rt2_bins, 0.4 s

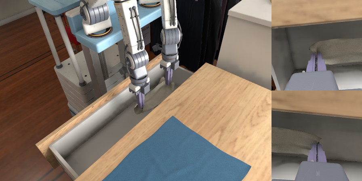R 622 -277 143, 0 0 -100, 0 -100 0, 2. L 622 -88 142, 0 0 -100, 0 -100 0, 3. Camera 1068 -703 842, -53 48 -70, 72 69 -7

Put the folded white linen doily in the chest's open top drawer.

0 129 123 75 128 128 128 254 129 123 76 128 128 128 250
